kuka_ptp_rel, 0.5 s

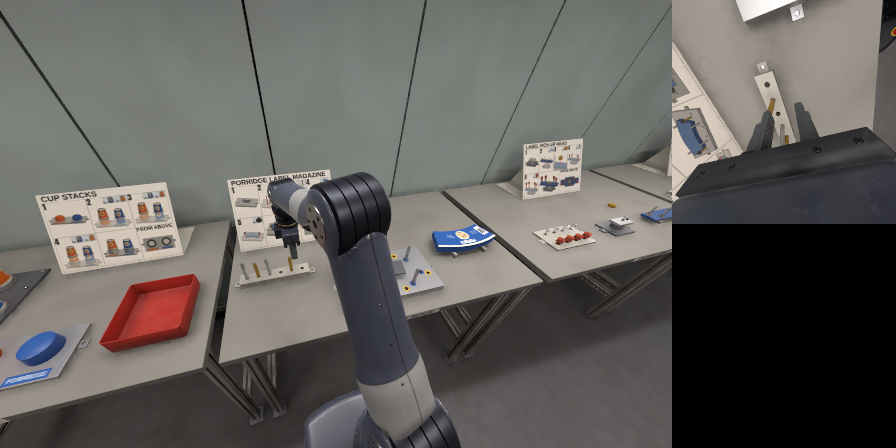R joints -16 39 68 0 72 -74, 561 139 1018, 0 -1 -100, -100 1 0, 32. Torso joints 516. Base. Head -14 39. Camera 24 133 1553, 75 -19 -63, -25 -97 0

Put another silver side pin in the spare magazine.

PTP_REL {A1 -7.62, A2 10.17, A3 -14.85, A4 -0.02, A5 4.70, A6 7.61}
